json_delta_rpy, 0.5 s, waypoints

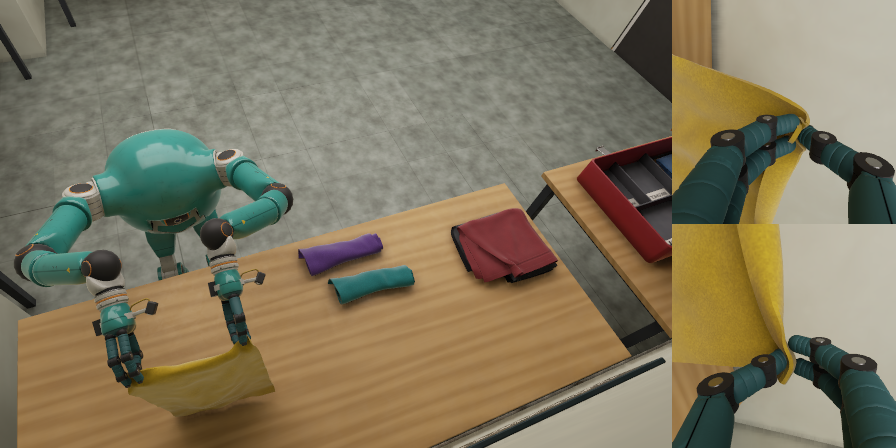R 773 -110 1218, 94 5 -34, 34 -13 93, 0, tips 0 -3 142, 12 12 147, -12 14 145. L 772 107 1218, 94 -5 -35, 35 13 93, 0, tips 0 20 144, 12 5 143, -12 4 144. Base. Camera 1097 113 2130, -48 27 -83, 37 92 8

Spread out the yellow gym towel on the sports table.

{"right": {"position": {"x": -85.3, "y": 0.7, "z": 69.0}, "rotation": {"roll": -0.4, "pitch": 3.1, "yaw": 0.6}, "thumb": {"thumb_x": 0.0, "thumb_y": 21.2, "thumb_z": -13.7}, "index": {"index_x": 0.0, "index_y": -23.6, "index_z": -11.5}, "middle": {"middle_x": 0.0, "middle_y": -20.0, "middle_z": -9.3}}, "left": {"position": {"x": -86.2, "y": 1.0, "z": 69.3}, "rotation": {"roll": -0.2, "pitch": 2.6, "yaw": 0.2}, "thumb": {"thumb_x": 0.0, "thumb_y": -25.1, "thumb_z": -12.1}, "index": {"index_x": 0.0, "index_y": 13.6, "index_z": -8.5}, "middle": {"middle_x": 0.0, "middle_y": 17.6, "middle_z": -10.8}}, "base": {"forward": -0.1, "left": 0.0, "turn_left": 0.0}}
